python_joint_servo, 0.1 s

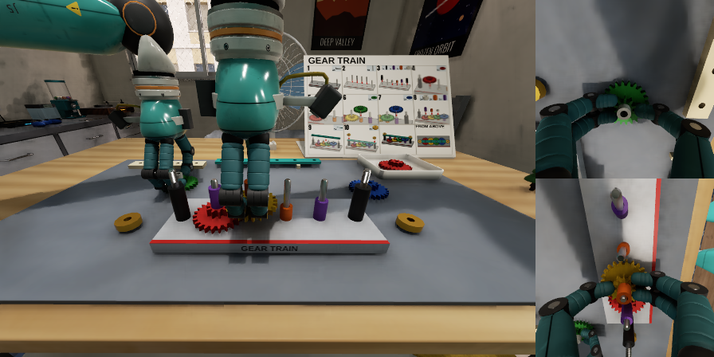R joints 119 37 -91 114 91 -73 -77, 380 20 47, 4 1 -100, -100 1 -4, 20, tips 0 -21 130, 12 15 130, -12 16 131. L joints 87 59 -64 104 -99 89 64, 495 168 13, 0 0 -100, 100 -1 0, 19, tips 0 20 129, 12 -17 130, -12 -16 130. Torso joints 409. Base. Head 0 26. Camera 191 0 169, 90 0 -44, 0 -100 0
right.servo_j([2.082, 0.653, -1.590, 1.993, 1.590, -1.266, -1.352])
right.gripper.move(0.020)
right.move_thumb(0.000, -0.021, 0.130)
right.move_index(0.012, 0.015, 0.130)
right.move_middle(-0.012, 0.016, 0.131)
left.servo_j([1.524, 1.023, -1.108, 1.816, -1.726, 1.554, 1.109])
left.gripper.move(0.019)
left.move_thumb(0.000, 0.020, 0.129)
left.move_index(0.012, -0.017, 0.130)
left.move_middle(-0.012, -0.016, 0.130)
torso.move(0.409)
base.move(0.000, 0.000, 0.000)
head.move(0.001, 0.451)

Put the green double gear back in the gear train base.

right.servo_j([2.070, 0.648, -1.598, 1.992, 1.572, -1.259, -1.349])
right.gripper.move(0.016)
right.move_thumb(0.000, -0.018, 0.129)
right.move_index(0.012, 0.013, 0.129)
right.move_middle(-0.012, 0.015, 0.130)
left.servo_j([1.524, 1.022, -1.109, 1.814, -1.727, 1.553, 1.108])
left.gripper.move(0.005)
left.move_thumb(0.000, 0.018, 0.129)
left.move_index(0.012, -0.014, 0.130)
left.move_middle(-0.012, -0.014, 0.129)
head.move(0.003, 0.450)
